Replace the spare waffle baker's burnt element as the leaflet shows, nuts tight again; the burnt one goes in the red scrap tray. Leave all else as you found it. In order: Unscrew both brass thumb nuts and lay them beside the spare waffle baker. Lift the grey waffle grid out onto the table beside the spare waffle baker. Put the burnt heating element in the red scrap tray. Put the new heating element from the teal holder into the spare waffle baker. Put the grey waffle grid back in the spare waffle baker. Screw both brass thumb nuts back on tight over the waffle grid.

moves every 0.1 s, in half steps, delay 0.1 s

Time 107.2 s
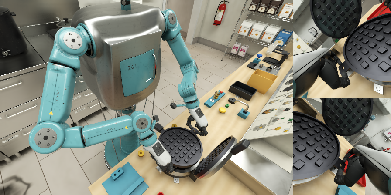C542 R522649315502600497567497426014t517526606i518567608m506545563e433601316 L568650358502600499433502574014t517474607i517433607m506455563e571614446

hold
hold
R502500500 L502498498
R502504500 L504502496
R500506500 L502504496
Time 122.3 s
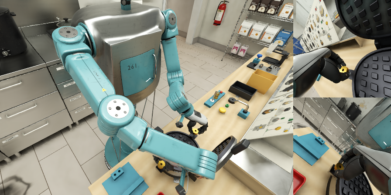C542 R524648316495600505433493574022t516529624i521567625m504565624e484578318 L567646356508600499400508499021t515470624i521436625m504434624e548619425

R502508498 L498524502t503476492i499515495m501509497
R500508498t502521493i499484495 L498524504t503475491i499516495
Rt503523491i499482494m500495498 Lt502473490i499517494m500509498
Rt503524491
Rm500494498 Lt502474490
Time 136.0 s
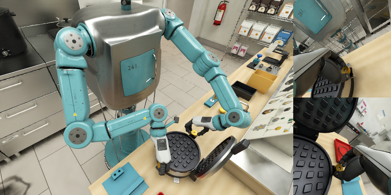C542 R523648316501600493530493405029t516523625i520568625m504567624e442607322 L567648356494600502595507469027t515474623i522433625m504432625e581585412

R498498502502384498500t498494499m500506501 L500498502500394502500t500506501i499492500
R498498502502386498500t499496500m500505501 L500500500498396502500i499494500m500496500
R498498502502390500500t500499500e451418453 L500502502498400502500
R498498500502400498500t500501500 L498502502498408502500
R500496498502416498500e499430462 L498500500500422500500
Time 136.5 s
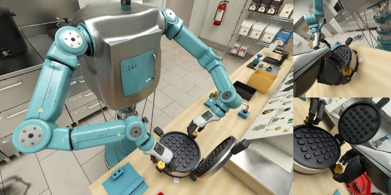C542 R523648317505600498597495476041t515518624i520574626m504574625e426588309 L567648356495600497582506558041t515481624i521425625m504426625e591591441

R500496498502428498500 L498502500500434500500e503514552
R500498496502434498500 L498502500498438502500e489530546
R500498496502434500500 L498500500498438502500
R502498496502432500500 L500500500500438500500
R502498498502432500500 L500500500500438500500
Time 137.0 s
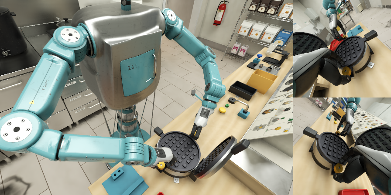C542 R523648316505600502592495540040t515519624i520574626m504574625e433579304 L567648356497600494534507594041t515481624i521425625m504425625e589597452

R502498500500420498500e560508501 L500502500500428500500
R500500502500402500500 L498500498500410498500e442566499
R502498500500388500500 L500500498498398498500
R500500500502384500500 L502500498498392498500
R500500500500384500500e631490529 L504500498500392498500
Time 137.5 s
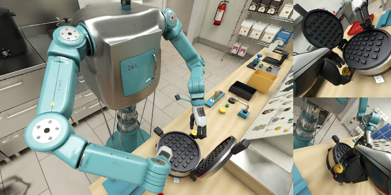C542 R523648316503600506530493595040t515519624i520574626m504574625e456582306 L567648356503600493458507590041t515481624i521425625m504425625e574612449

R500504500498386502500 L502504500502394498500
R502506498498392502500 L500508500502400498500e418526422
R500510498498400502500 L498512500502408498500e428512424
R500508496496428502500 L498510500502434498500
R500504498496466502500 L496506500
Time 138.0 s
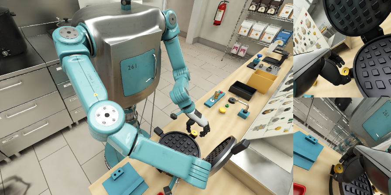C542 R523649316496600507439492579040t515519624i520574626m504574625e482579317 L568649356507600498403507523041t515481624i521425625m504425625e555619432

L498502500502494500500
hold
Ri501498499 L500500498500500500500t500498500
Rt500506500i501493499m500494500 Lt500494500i500505500m500506500
Rt500511500i500494500m500490500 Li500511500m500510500
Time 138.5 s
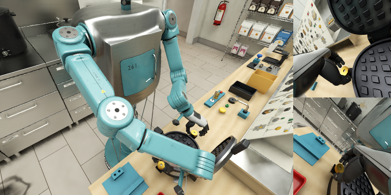C542 R523649316495600505433493574040t515519624i521572625m504574625e483579318 L567650356507600499402507516040t515480624i521425625m504426625e554619431

Rm500495500 Lt500495500i500510500m500504500
Rt500504500i500496500m500495500 Lt500501500i500504500m500505500
Rt500504499i500497499m500499500 Lt500494499i500501500m500501500
Rt502520494i500487496m500494498 Lt502478494i500510497m500507498
Rt504534485i499479491m501490495 Lt504461485i499522491m500511495
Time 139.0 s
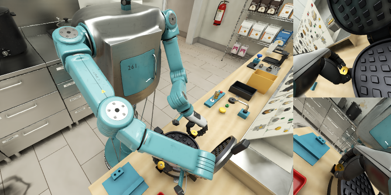C542 R523649316495600505433493574025t515526624i521566625m504566625e483579318 L567650356507600499402507516028t515477624i521435625m504434625e554619431

Rt504536484i499478491m501489495 L502500500t506454477i499527487m501514493
Ri499477492m501488496 Lt505462483i499522490m501509496
Lt505463485i499522491m501510497
R498500500500516500500t504532486i498479492m500489496 L504500500500514498500t505466486i499521492m500509497
R498500500500542500500t503527490i497484494m500491496 L504500500500538500500t504471490i500517494m500508498
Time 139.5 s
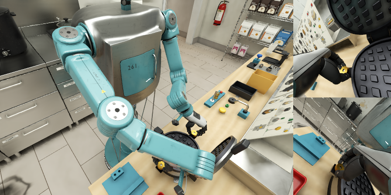C542 R523649316495600505434493575021t515528624i523563625m504565625e482579317 L567650356507600499402507518022t514473624i519437624m504437624e554619431

R498500502500572500500t503520494i497488496m500493498 L502500502500566500500t503476492i501513495m500505498
R500502502500598500500t503516495i498491497m501495498e409510452 L502500500500592500500t501481495i501510497m500503499e576482574
R500502502500612500500t502513497i499493498m501496499 L502500500500604500500t500485496i500508498m500502499
R500502500500616498500t501509498i499495499m501498499 L500502500498608500500t500488497i500506499m500501500
R500502500500618498500e365506469 L500502500498608500500t500489498i500505499e591438558
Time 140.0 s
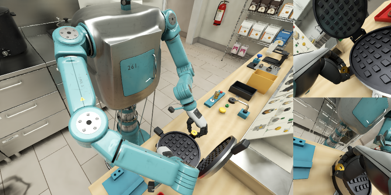C542 R523650316500600506506494600023t516527624i522565625m504565625e458582307 L567650356505600495439507579023t516474624i521436625m504437624e572613449

R500502498502618498500t501513497i499493498m500497499 L500502500500610502500t500487497i500507498
R500502498502606498500t502517495i499490496m500495498 L500502500500598502500t501481495i500511497m501503499
R500502498500586498500t502521494i499487496m500494498e426484494 L502500500500578502500i499511496m501504498
R502502498500574498500i499486496m500493498 L502500500500568502500t501479494i499513496m501505498
R502502498500568498500t503525491i499483494m501492497 L502502500500564502500
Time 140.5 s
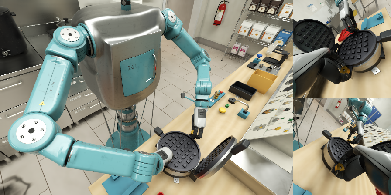C542 R523650316504600503584495554022t516528624i522566625m504565625e434579303 L567650356500600494519506598023t515474624i521436625m504437625e589597452

R502502500500566498500i499483494e462514511 L502500500500562502500
R502502500500566498500t502523492i498485495e463544525 L502500500500562502500
R502502500500568500500t502522493e467566537 L502500498500562502500
R502502500500576500500t501521494i498486496m500493498e479582549 L502500498500572500500
R502502498500592500500t502520494i499487496m500494498 L502500500500584500500t500481495
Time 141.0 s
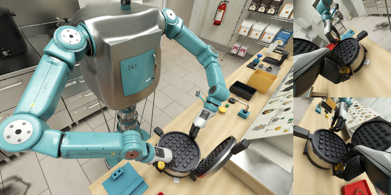C542 R523650317506600499600494495022t516528624i521565625m504564625e425591310 L567650356495600495570507572022t516473624i521436625m505437625e591592442

R502502496500604498500t502518494i500488496m500495498 L502500500500594500500
R504502496498612498500t502516495i500489497 L502500498500602500500
R502502496498616500500t501515496i499490497m501496499 L502502498502606500500t500483496i500511497m500505499
R502502496498618502500t502519495i499489497m501496499e598568568 L502502498502608500500t500485496i500510497
R500502496498614502500t502522493i499487496m501495498 L500500498502606500500t500486496m500504499
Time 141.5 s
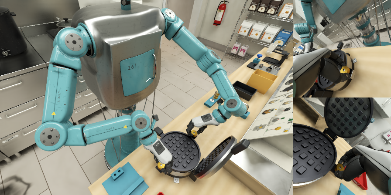C542 R523650316504600495552494415023t515527624i521565625m504564625e439611327 L567650356493600500599507490022t516473624i521435625m504436625e581586413

R500502496498606502500t503522493i499488496m500495498 L500502498502596500500t500488497i499509498
R500502498498580502500t503521494i499489497 L500500498502574498500t500489498i499508498m500503499
R498500498498542502500t503520494 L500500500502538498500t499490498
L500500500t499491498i500507498
Lt499493498i500506498m500502499
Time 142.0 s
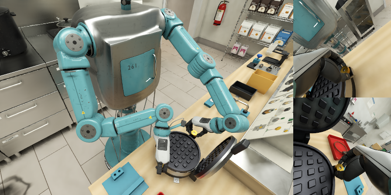C542 R523649316500600493486493401022t515527624i521564625m504563625e455617337 L567650356494600505575508434023t515473625i521435626m504436625e566581397

Rt503518495i499490497m500497499 Lt499495499i500504499
R500500498500496502500t502510498i499495499m500498500 L500500500500498500500t500497500i500502500m500501500
R498500498500490502500t500501500i500499500m500499500e492494486 L500498500500492500500t500499500i500501500m500501500
R498498498500476502500t500499500i500501500m500501500 L500496500500480500500t500501500i500499500m500499500
R500494498500456502500t499499500i500501500m500502500 L500494502500460500500i500499500m500499500
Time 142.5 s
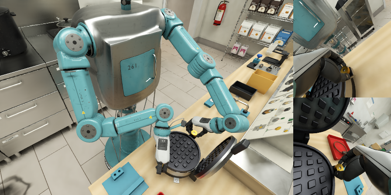C542 R523649316500600493491493401025t515525625i521565626m504564625e453616335 L567649356494600505578508438025t515475625i522434626m504435626e569582399

R500492500502432502500t499499500i500502500m500503500 L500492502500438500500t500502500i500498500m500498500
R498494500502406502500t499499500i500503500m500503500e413464440 L500492502498416500500t501502500i500497500m500497500e578526594
R498496502500390502500t499495499i500508500m500508500 L498494500498400500500t500507500i500492500m500491500e577528614
R496500502500384502500t499495499m500508500 L498498500500394502500t500505500
R496502504502384502500 L498500500500394502500
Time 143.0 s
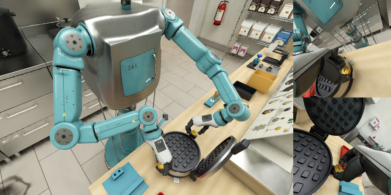C542 R523648316504600494562492422036t515520624i521571626m504570625e432605321 L567648356494600500600506502036t515480625i522428626m504429626e586588424

R496502504502386502500t500499500i500502500 L500500502498396502500
R498500502502392500500t500501500i500501500 L500500500498402502500e526510599
R498498498504408500500e497422450 L500500500498416502500
R498498496504420500500 L498500498498428500500e501516558
R500500494502424500500 L496500500498432500500e485536548
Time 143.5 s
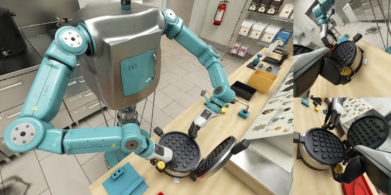C542 R523648317506600500600495504041t515518624i521574626m504574625e426586308 L567648356496600496563506577041t515481625i522425626m504425626e592592447

R500500496502424500500 L498500500498430500500
R502498498502424500500 L500500500498430500500
R502498500502420500500 L500500498500426500500
R500500500502404500500 L500502498500412500500
R500500500500392500500 L500500498498400500500
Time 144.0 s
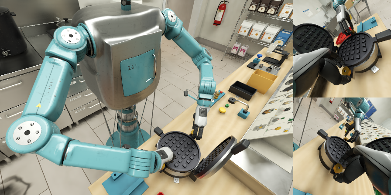C542 R523648316504600504572494569041t515519624i521574626m504574625e440585306 L567648356500600494502506600041t515481625i522425626m504425626e584603453

R502498500500386500500 L502500498498394498500
R502500500500384500500 L502502498500392498500
R502502500500384502500e635474531 L502504498502392500500
R500506498498388502500 L500506498502396498500
R500508496498396502500 L500510500502404498500
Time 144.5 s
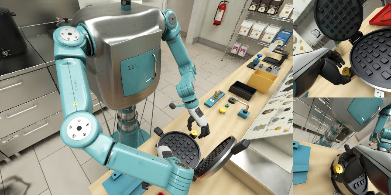C542 R523648316499600507476493597041t515519624i521574626m504574625e473582312 L567648356505600495419507558041t515481625i522425626m504425626e562618439

R498510498498414502500 L498510500502422498500
R500506498496452502500 L496508500502458498500
L496504500502486498500
L498502500
hold
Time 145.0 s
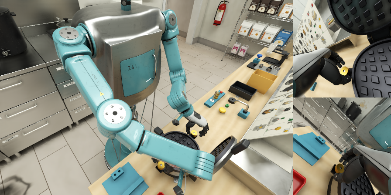C542 R523650316495600505433493574041t515519624i521574626m504574625e482581318 L567650356508600498402508516041t515481625i522425626m504425626e553620431

R500500500t500504500i500495500m500497500 Lt500493500i499506500m500505500
Rt500509500i500494500m500491500 Lt500492500i499507500m500506500
Rt500510500i500494500m500490500 Lt500492499i500507499m500506499
Rt500503500i500494500m500495500 Lt500498499i500506499m500506499
Ri500498500m500501500 Lt501492498i500505499m500502499
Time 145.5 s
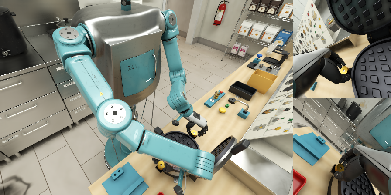C542 R523650316495600505433493574027t515525624i521568626m504566625e482581318 L567650356508600499402508516029t515476625i521432625m504431625e553620431

Rt502515496i499490497m500497498 Lt502477493i499513496m500506498
Rt504532488i499480492m501491496 Lt504461484i499523491m501510496
Rm501490496 Lt506454477i499528487m501513495
R500500502500506500500t503524492i499485495m500493498 L504498502500508500500t506457479i499527488
R500498502500530500500t503527490i499483494m500492497e480498486 L504498502500528500500t505460481i499525489e529496525
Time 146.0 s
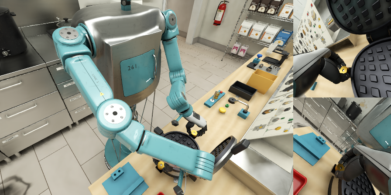C542 R523650316495600505434493574022t515528623i521564624m504566624e482581318 L567650356507600499402507517021t515472624i521437625m504435624e553620431

R498498502500558500500t504530488i499482493m500491497 L504496502500554500500t504464484i500522491m500510496
R500500502500588500500t503529488 L504498502500582500500t503470488i502518493m500507497
R500500502500606498500t502522493i499487496m501494498e393516454 L502498502500600500500t499475491i503515495m500504498e584474580
R500498502500614498500t502521493 L502498502500606500500t498480494i499510497m500502499
R502500502502616498500 L504498502500608500500t497484496i499507498
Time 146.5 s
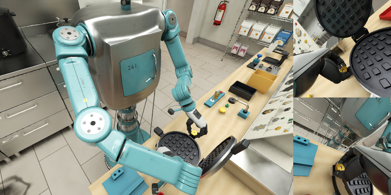C542 R523650316500600505497495600022t515528624i521564625m504566624e460584308 L566650356505600495433507574021t517472624i522438624m504436624e571615447

R502500500502616498500t501516495i499490496m500495498e371506479 L504500502498610500500t497486496i499506498m500502499
R502500498502612500500t501513497i499492498m500496499 L504500502498604502500t498486496
R504500498502598500500t501514496i499491497 L506500500500590502500m501502500
R502500498500584498500t501519494i499487496m501494498 L506498498500578502500t499483495i500510497m501504499
R502500498500578498500t501523492i499485495m501493497 L506498498498572502500t499477493i500513496m501506499
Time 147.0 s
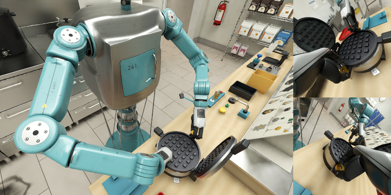C542 R523650317504600503581494558023t516528624i521565625m504566625e433583305 L566650356499600494517506598022t516472624i521437624m504435624e588598452

R502500498500574498500t501526491i499483494m501491497e456514513 L506500496498570502500t499477492m500506498
R504500500500574498500t502528489i499482493m500491496e461548531 L504498496500570500500i499513496m500506498
R504500500500578500500e469576551 L504498494500572500500t498478493
R504502498500588500500t503530489i499481493m500488496e485588560 L504498494498584500500t498479493i499512496
R504500496498600500500t503528490i499482494 L504498496498594502500t498480494i499511497m500505499
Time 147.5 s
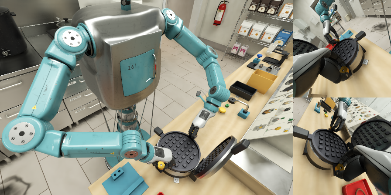C542 R523650317506600499599494491021t515529624i522564624m504566624e424596315 L566650356495600496573506568021t516472624i522437625m504435624e591592440

R504500494498610500500t503526491i499483495m501489497 L502498494500602502500t498482495i499510497
R502500492498616498500t502523492i498486496m501491497 L502498494500606500500t497483495i499509497m500504498
R502500494498618500500t501519494i498489497m501493498 L500498494498608500500t497485496i499508498
R500500494498616500500t500515496i498492497m501495498 L500498494500608500500t497487497i499507498m501504499
R500500494498608502500t499511497i499494498m501497498e604536566 L500498494500602500500t497488497
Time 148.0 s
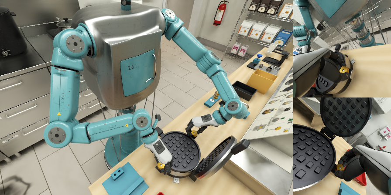C542 R524650317503600494545494411022t515527624i522563625m504564625e441617334 L567650357493600501598507481021t516472624i522436625m504434624e579586411

R498502496498596502500t499509498i499497499m500498499 L498498494500590500500
R498500498498560502500 L498496496500556500500t497489497i499507498m500504499
R498500500500524502500t500515496i499495498m500497499 L496496496500522498500t497490497i499506498
R498500500500504502500t501521494i499490497m500494498 L496498496500506498500t497491497
Rt501523493i499489497 Li500505499
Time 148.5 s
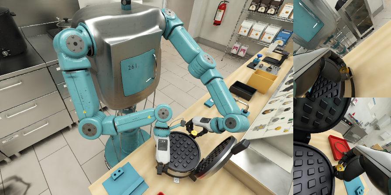C542 R524650316500600493489493401023t515526624i521563625m504565625e455619342 L567650357495600505575507434022t515472624i521436625m504434625e567581398

Rt501524492i499487496m501493497 Li500506498
R496500498t501519495i499490497m501494498 Lt498491498m500503499
R496498498500492502500t500507499i500496499m500498500 L496496498500494500500t499497499i499502499m500501499
R496496498500484502500t500499500i500501500m499500500 L496494498500486500500t500501500i500499500m500499500
R496494500500466502500i500502500m500502500 L496492498500470500500t500501500i500498500m500499500
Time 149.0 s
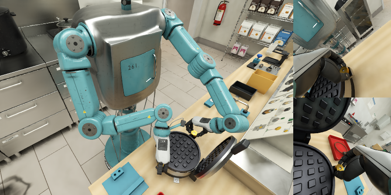C542 R524649316500600493493493400024t516525625i521563625m504564625e453619341 L567650357495600505577507436023t515473624i521436625m504433625e568582399

R498494500500444502500t499499500i500503500m500503500e447488461 L496492498498452500500t500501500i500498500m500498500
R498494500500418502500t499499500i500503500m500504500 L498492500498426500500t500502500i499498500m500498500e574522580
R500496500500398502500t499497499i500506500m500506500 L500494500500406502500t500505500i499495500m500495500e576526604
R498498502500386502500t498496499i500508500m500507500 L500496502500396502500t500507500i500493500m500494500
R498500504502382502500t499495499 L498500502500394502500
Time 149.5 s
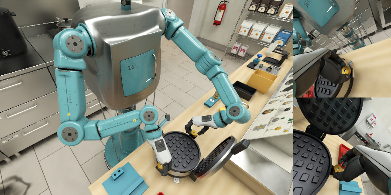C542 R523648315504600493556492417034t516521624i521569625m504570625e433611327 L567648356494600501600506493033t515477624i521430625m504429625e585588421

R498500506502384502500t499498500 L500500500498396502500t500503500
R498500504504388500500 L500500500498398500500
R498500502504398500500t500502500m500501500 L500500500498406500500i500499500e522506590
R498500500502410500500 L498502500498418502500e510510570
R500500498502416500500e525446461 L496502500498424502500e487534558
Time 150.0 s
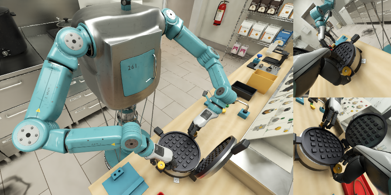C542 R523648316506600499600494501041t515519624i521574625m504574625e425593312 L567648356496600496567506574041t515481624i521426625m504426625e592592446

R500500496502418500500 L498502500498424500500e471548549
R500498498502416498500 L500500500500422500500
R500500502502410500500 L500502498500418500500
R502498500502400500500 L500502496500408498500
R502498500502390500500 L500500498498398498500
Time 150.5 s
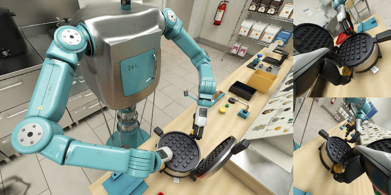C542 R523648316504600504570494572040t515519624i521574625m504575625e441589308 L567648356500600494501506600041t515482624i521425625m504426625e582605453

R502500500502386502500 L502498498498392498500
R500500500500386502500e632474517 L502500500500392498500
R500502498498386502500 L500504500502392500500
R500504498498390502500 L498508500502396500500e420528420
R500508500498398502500 L498512500502406498500e432514422
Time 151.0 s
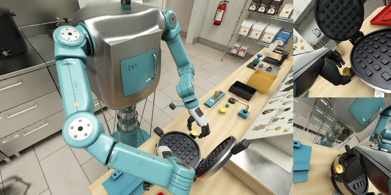C542 R523648316499600507474493596040t515519624i521574625m504575625e473584314 L567648356505600495418507557041t515481624i521425625m504426625e560619439

R500508498498418502500 L498510500502426496500e446504435
R500506498498456502500 L496506500502460498500
R500502498
hold
hold
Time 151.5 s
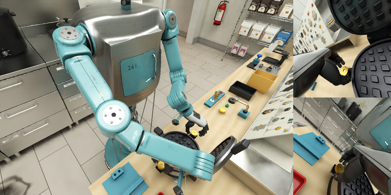C542 R523650316496600506433493574040t515519624i521574625m504575625e482582319 L567650356507600498402508517041t515481624i521425625m504426625e553619431

hold
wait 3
Rt500504500i500496500m500496500 Lt500495500i500504500m500504500
Rt500509500i500490500m500490500 Lt500489500i500509500m500510500
Rt501508499i500495499m501498499 Lt501491498i500505499m500503499
Rt500499500i500499500m500499500 Lt500499500i499500500m500501500
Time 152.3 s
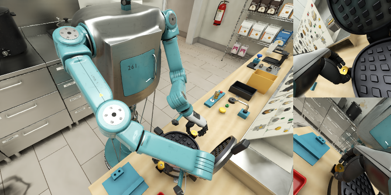C542 R523650316496600505433493574027t515525624i521567625m504568625e482582319 L567650356507600498402507517028t515475625i521432625m504432625e553619431

Rt500497500i500497500m500496500 Lt500502500i500503500m500503500
Rt501513497i499491498m500495499 Li500502501
Rt503533489i499479493m501489496 Li500504500
Rt505542481i499474488m501487494 Lt501489498i500505499m500503499
Lt503471491i499516495m500508497
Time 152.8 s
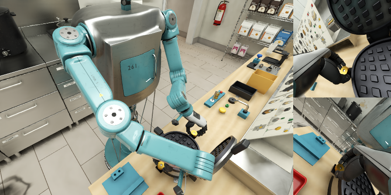C542 R523650316496600505433493574021t515528623i522563624m504565624e482582319 L567650356507600499402508517026t515476624i521435625m504435625e553619431

Rt506541479i497475488m500486494 Lt505458482i499524490m501513495
R500498502500508500500t505538482i495479491m500487495 L500498502500508500500m501512495
R498500502500532500500t504534485i494483493m500488496 L502498502500530500500t503463485m501513495
R500500504500560500500t504527489i495487495m501492497 L502500502500558500500t502468487i499520492m500512495
R502500506500588500500t503521493i499488496m501494498e425514464 L502500500500584500500t501473490i500516494m500509496
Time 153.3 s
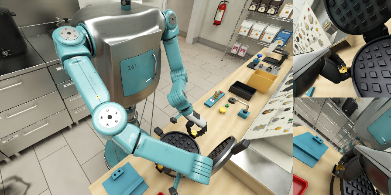C542 R522650315497600505451494587019t515529623i521562624m503565624e477584316 L566650356507600497408507538021t516472624i520437625m504436625e558619436

R504500506500606500500t502516495i499491497m501496498 L502500500500600500500t500479493i500512496m500507497
R504500504502614498500t501513496i499493498 L502500502500608500500t499485496i500508498m501505499e594456574
R504500502502616498500t500512497i499494498m501497499 L502500502500610500500t498488497i499506499m500504499
R504500502500616498500t500513496i499493498e372510483 L502500502500608502500t498489498i500505499
R506500500500610498500t500518494i499490496m501495498 L502502502500604502500t498491498i500504499m500503499
